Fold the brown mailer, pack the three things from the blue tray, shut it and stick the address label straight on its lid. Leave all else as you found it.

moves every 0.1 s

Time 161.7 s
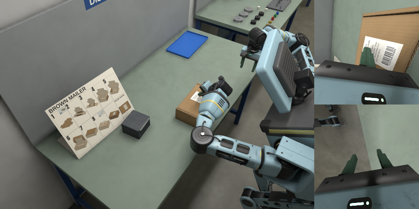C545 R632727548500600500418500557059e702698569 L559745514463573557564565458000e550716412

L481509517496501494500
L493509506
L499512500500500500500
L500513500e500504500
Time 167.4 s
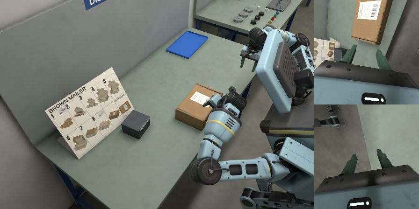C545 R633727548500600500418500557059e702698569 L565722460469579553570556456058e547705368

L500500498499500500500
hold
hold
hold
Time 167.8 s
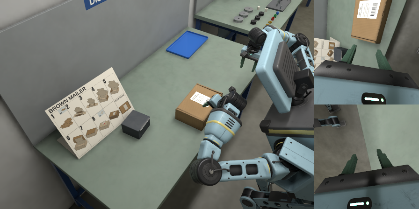C545 R632727548500600500418500557059e702698569 L565722460469580552570556455058e547705368

hold
hold
hold
hold
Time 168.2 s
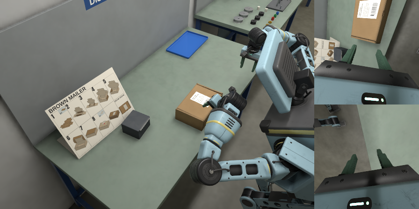C545 R632727548500600500418500557059e702698569 L565722460469580552570556455058e547705368

done
